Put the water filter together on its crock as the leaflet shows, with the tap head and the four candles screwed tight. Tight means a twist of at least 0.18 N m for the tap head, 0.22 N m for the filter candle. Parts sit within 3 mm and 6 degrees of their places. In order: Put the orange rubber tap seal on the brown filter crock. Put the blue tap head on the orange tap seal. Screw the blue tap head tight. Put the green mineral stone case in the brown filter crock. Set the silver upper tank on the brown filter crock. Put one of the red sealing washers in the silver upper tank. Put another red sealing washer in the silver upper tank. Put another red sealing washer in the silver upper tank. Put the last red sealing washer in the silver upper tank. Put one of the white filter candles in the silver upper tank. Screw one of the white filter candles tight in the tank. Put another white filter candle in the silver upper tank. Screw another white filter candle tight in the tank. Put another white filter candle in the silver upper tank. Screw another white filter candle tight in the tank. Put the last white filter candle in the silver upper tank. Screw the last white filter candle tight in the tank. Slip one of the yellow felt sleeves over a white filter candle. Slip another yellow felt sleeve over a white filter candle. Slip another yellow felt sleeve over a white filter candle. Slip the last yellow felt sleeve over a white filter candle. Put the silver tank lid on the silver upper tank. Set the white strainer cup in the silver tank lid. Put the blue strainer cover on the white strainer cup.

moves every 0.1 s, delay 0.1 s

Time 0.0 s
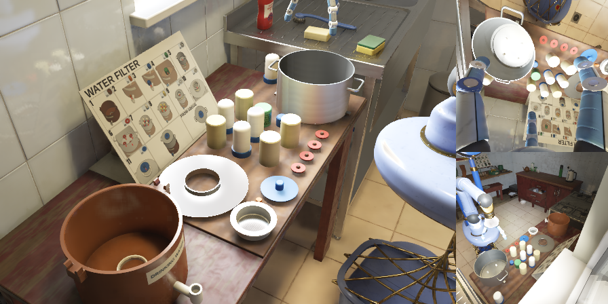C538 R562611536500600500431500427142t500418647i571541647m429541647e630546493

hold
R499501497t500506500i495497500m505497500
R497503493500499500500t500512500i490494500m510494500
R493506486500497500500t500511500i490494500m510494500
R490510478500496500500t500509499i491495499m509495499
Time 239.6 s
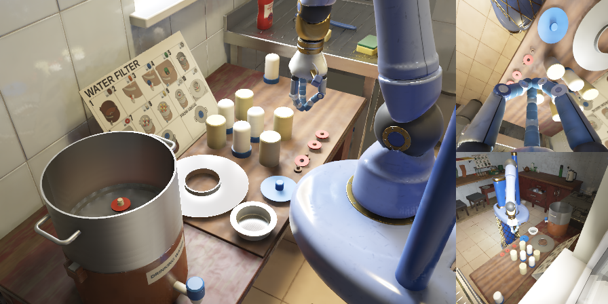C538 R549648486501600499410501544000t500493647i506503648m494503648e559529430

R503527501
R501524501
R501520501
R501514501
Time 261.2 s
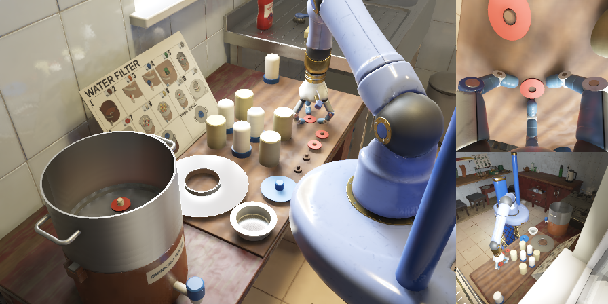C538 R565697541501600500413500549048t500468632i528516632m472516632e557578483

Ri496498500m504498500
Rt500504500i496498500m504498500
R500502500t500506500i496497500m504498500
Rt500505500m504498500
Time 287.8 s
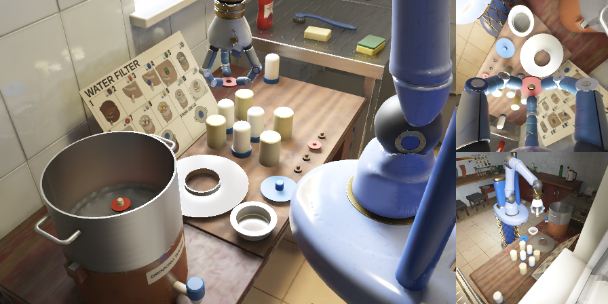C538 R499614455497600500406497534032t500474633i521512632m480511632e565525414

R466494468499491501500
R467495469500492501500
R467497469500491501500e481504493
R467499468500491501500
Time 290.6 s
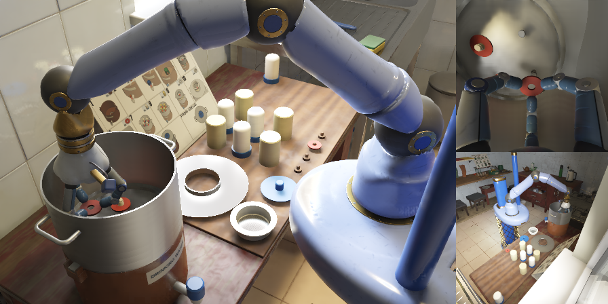C538 R436647396494600499403494476032t500474633i521512632m481511633e515553399

R498511499i496497498
hold
hold
Ri495497497
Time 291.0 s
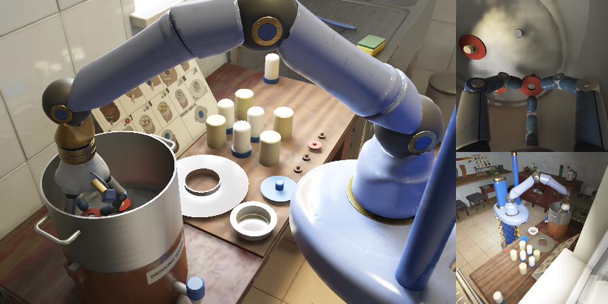C538 R435651395494600499403494477032t500474633i521512632m481511633e513556398

R500500500
R499504500
R498508499t500502499i497498498m503499498
R497510499
R498509499
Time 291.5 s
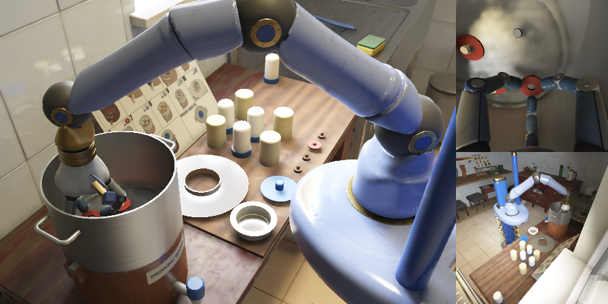C538 R434652395494600499403494477032t500474633i521512632m481511633e512557398

R499505500
R500502500
R500501500
hold
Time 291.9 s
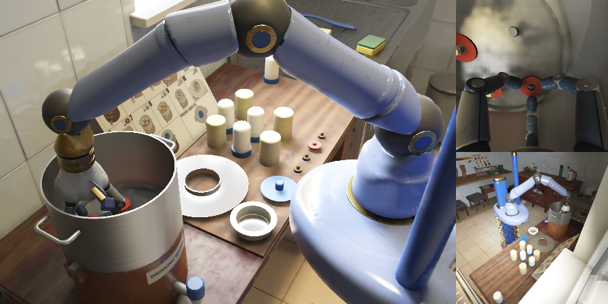C538 R434655395494600499403494477032t500474633i521512632m481511632e511558398

hold
R500501501
hold
R500501501
R501502501
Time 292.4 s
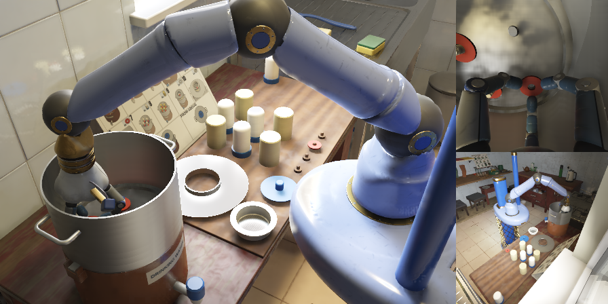C538 R434655395494600499403494476032t500474633i521512632m481511632e511559398

R501503501
R500503501
R500503501
R500504500
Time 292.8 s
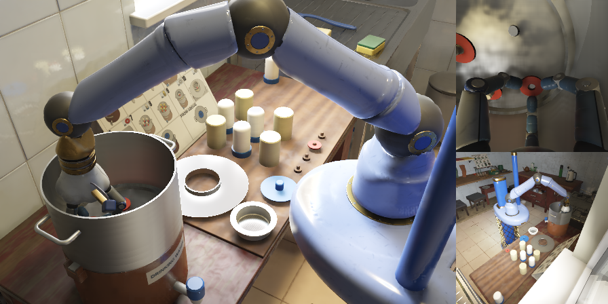C538 R434657395494600499403494476032t500474633i521512632m481511632e510559398

R500504500t500503499i496498498m502498499
R500502500t500502499
R501501500
R500501501
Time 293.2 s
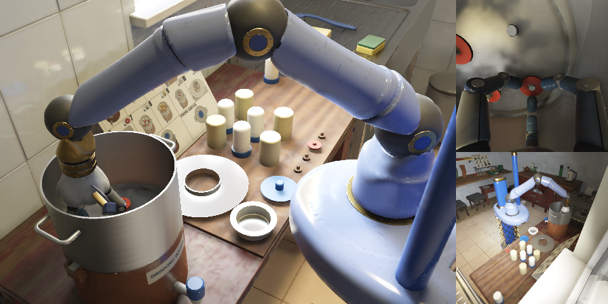C538 R434658395494600499403494476032t500474633i521512632m481511632e510560398

R500501501
hold
hold
Ri497498499m502499499
Rt500501500i499499500m501500500
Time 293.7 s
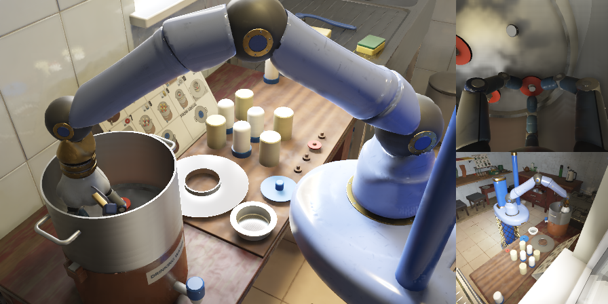C538 R434658395494600499403494476032t500475633i521512632m481511632e510560398

Rt500499500i501500500m499500500
Rt500498500i501501500m498500500
Rt500497500i502501500m497501500
Rt500497500i502502500m497502500
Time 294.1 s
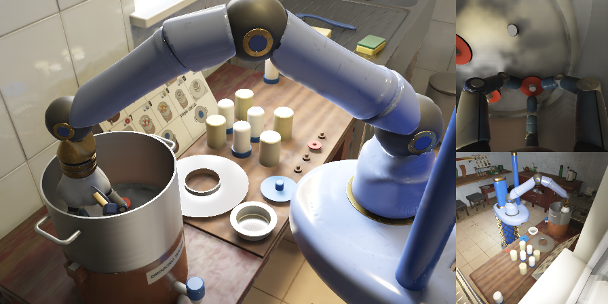C538 R434659395494600499403494477034t500473633i522512632m480511632e510560398

Rt500497500i503502500m495503500
hold
Ri502501500
hold
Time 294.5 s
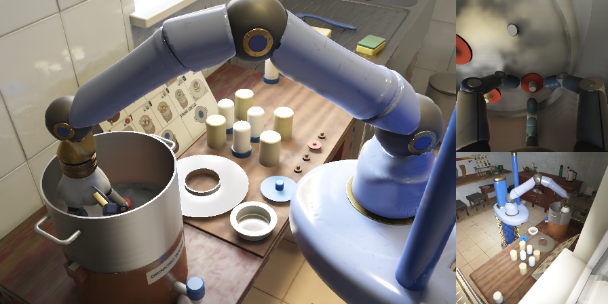C538 R434659395494600499403494477043t500470633i525514632m475514632e510560398

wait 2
R501497500t500499500i501501500m498501500
R501495500m498502500
R502491501m499501500
R503485501
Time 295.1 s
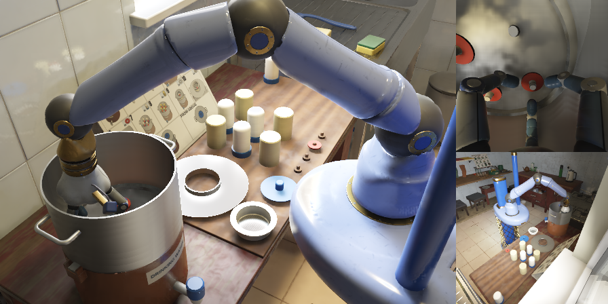C538 R434657395494600499403494477046t500469633i526515632m473516632e510559398

R504474502
R504463502
R504458501
R504455500
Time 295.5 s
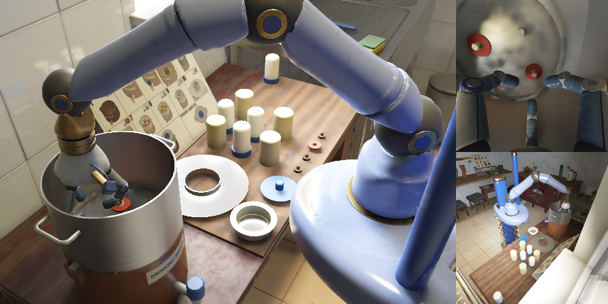C538 R436644396494600499403494476046t500469633i526516632m473516632e514554399

R502454499
R501452498
R503452500
R507455504500501499500
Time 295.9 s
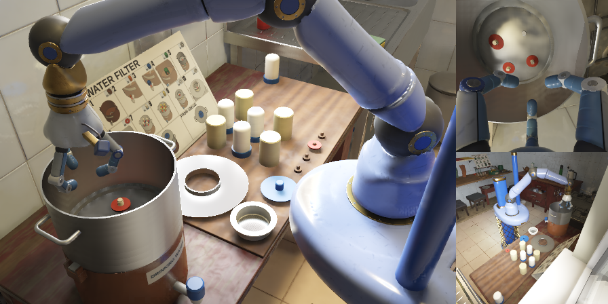C538 R437624396494600499403494476046t500469633i526516632m473516632e520548400

R516468515500504499500
R527484525500508499500
R534495529499509499500
R536499530499509498500
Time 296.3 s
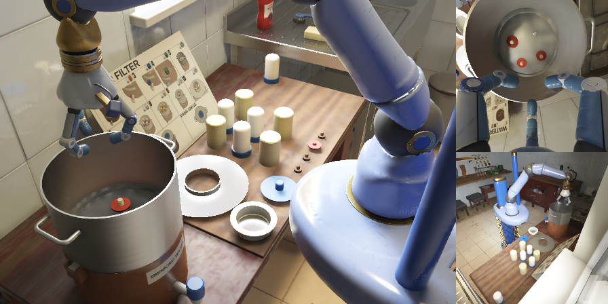C538 R445612403494600499401494485046t500469633i526516632m473516632e528541403

R537501532500509498500
R537502532500509498500
R536502531500510498500
R535502532500510498500
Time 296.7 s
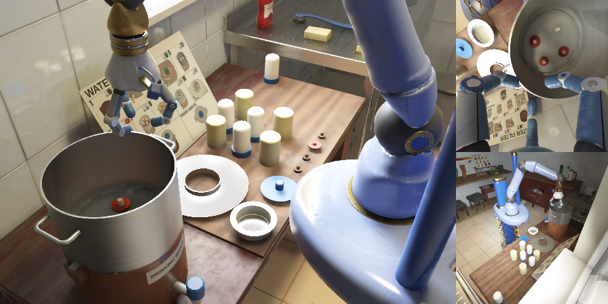C538 R461613417495600499400495498046t500469633i526516632m473516632e541533407

R534502533500509498500
R533502533500509498500
R534501534501510498500
R536501535501510498500
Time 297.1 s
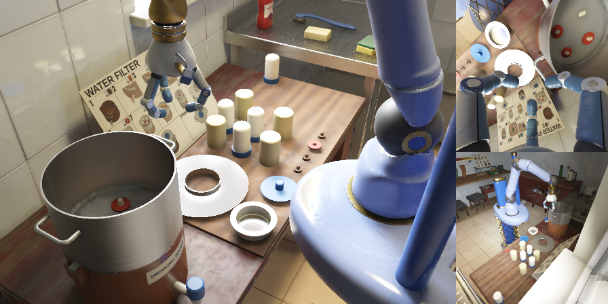C538 R476614432497600499401497513046t500469633i526516632m473516632e551528410

R536501534500509498500
R536501533500509498500
R536503532500510498500
R536505531500510498500
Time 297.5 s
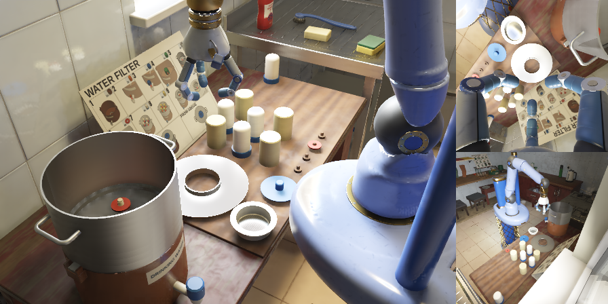C538 R492614447499600499404499527046t500469633i526516632m473516632e560526412

R535509531501510499500
R533511530501510499500
R534513528500510499500
R534514526500510499500
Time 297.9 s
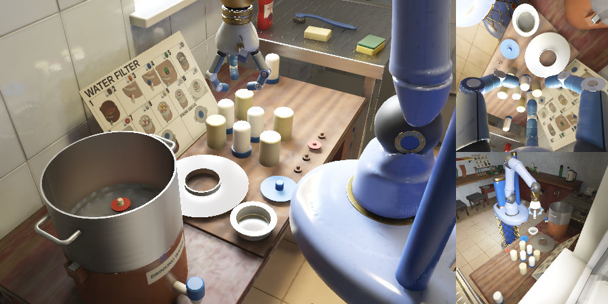C538 R507619460500600500409500542046t500469633i526516632m473516632e566525414

R534516525501510499500
R533518526501510499500
R532520527501511499500
R532521527501511499500
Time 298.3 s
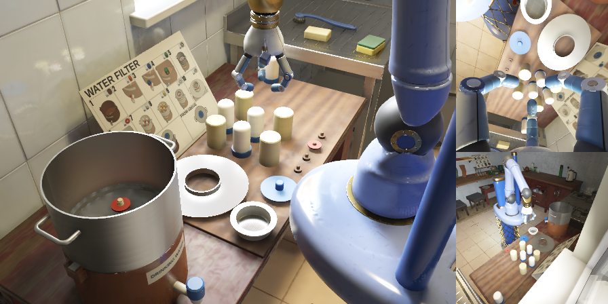C538 R521626472500600500417500555046t500469633i526516632m473516632e567525416

R533521527500511500500e487503510
R531520526500510500500
R531521525501510499500
R532522525501510499500
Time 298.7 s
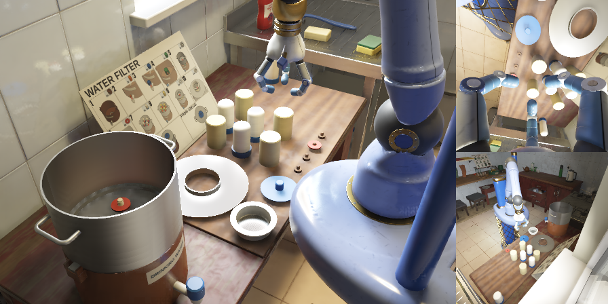C538 R535636484500600499427501568046t500469633i526516632m473516632e561527422

R533523526501510500500
R533523526501511500500
R532522525501511500500
R530522523501510500500
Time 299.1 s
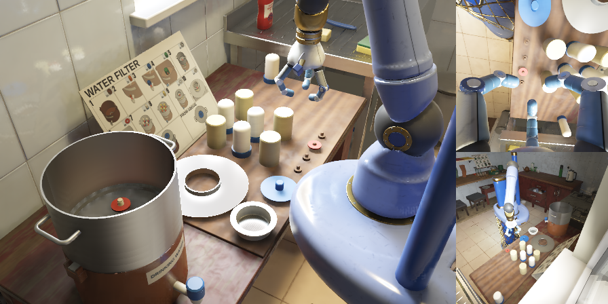C538 R549646495500600499439501579046t500469633i526516632m473516632e555531432

R527526520501508500500
R521529516501506500500
R515530512501505500500
R511531509
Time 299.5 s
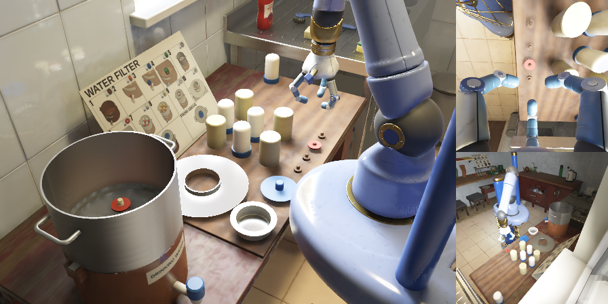C538 R560658503500600499448501586046t500469633i526516632m473516632e552537445

R506531505500501500500
R503530502500501500500
R501529501
R499529500501500500500
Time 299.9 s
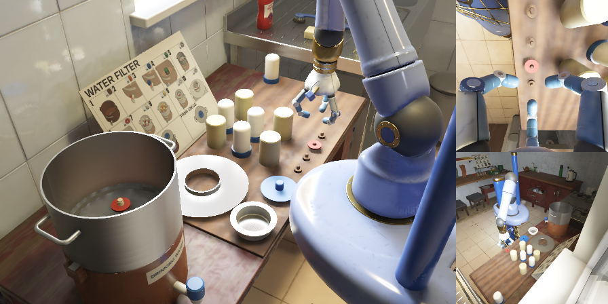C538 R563672505500600499450501587046t500469633i526516632m473516632e551545456

R498530501
R498529501
R500526500e498517515
R501521500e499514512
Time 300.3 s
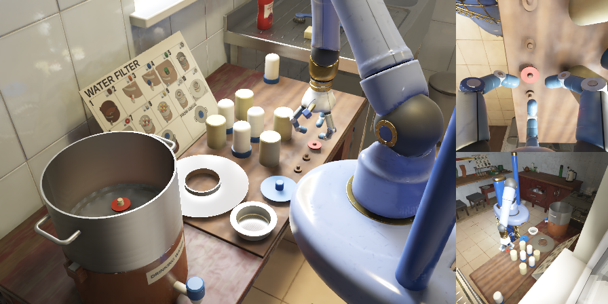C538 R562685506501600499450501587046t500469633i526516632m473516632e551552464

R500517499
R500513499
R501509499
R500507499
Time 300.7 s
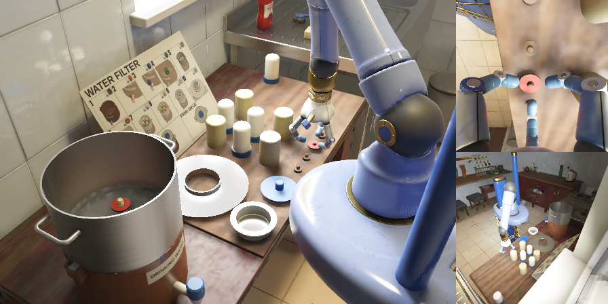C538 R562692506501600500450501587046t500469633i526516632m473516632e550558469

R500504499
hold
hold
hold
R500501500
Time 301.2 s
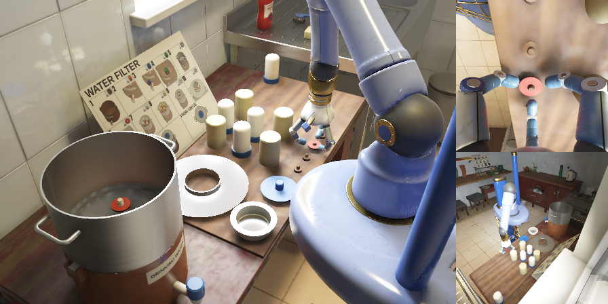C538 R562693505500600500450500587046t500469633i526516632m473516632e551559470

R500502500
hold
hold
hold
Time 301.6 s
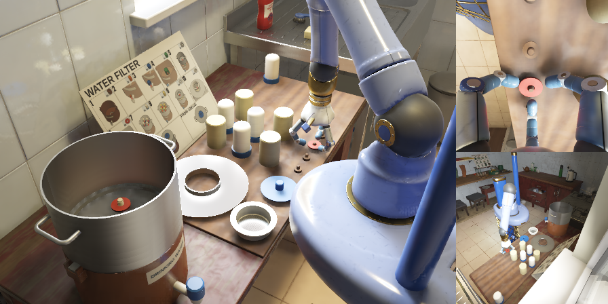C538 R562694505500600500450500587046t500469633i526516632m473516632e551559470

R501500499
R501501499
R501502500
R501502500
R501502500
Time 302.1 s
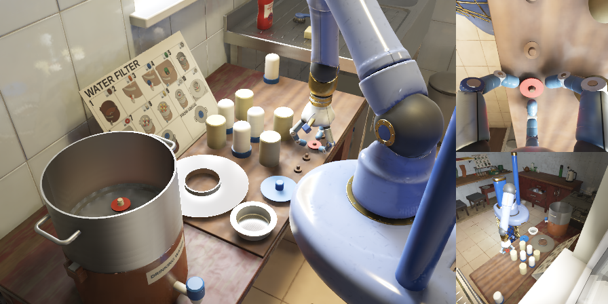C538 R563694505500600500450500587046t500469633i526516632m473516632e551559471

R501503499
hold
R500502500
Rm499500501
